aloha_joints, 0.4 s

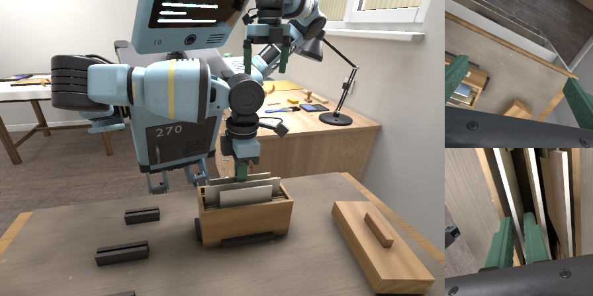R joints 139 5 -102 82 -66 84 -4, 490 31 140, 0 0 -100, 97 -24 0, 13. L joints 6 133 69 115 -35 101 -115, 298 213 348, 0 0 -100, 0 100 0, 110. Torso joints 411. Base. Camera 888 -198 473, -80 37 -48, 42 91 0
[0.111, 2.327, 1.204, 2.012, -0.610, 1.763, -2.005, 1.00, 2.430, 0.091, -1.786, 1.425, -1.149, 1.468, -0.065, 0.12, 0.411, 0.000, 0.000, 0.000]

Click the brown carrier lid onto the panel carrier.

[0.111, 2.327, 1.204, 2.013, -0.610, 1.763, -2.005, 1.00, 2.442, 0.090, -1.774, 1.413, -1.139, 1.487, -0.071, 0.12, 0.411, 0.000, 0.000, 0.000]
